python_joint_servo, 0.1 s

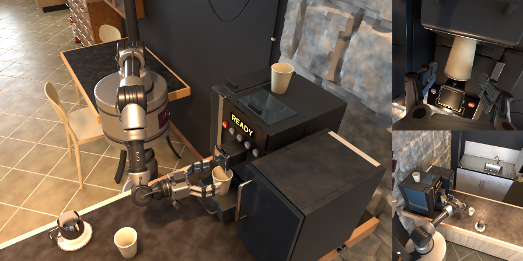R joints 66 85 55 -97 -96 40, 485 -403 189, 84 55 0, -55 84 0, 100. Torso joints 215. Camera 630 -1165 1027, -20 75 -63, 97 25 -1
arm.servo_j([1.156, 1.478, 0.967, -1.694, -1.677, 0.693])
arm.gripper.move(0.100)
torso.move(0.215)

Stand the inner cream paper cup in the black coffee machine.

arm.servo_j([1.195, 1.485, 0.941, -1.722, -1.705, 0.707])
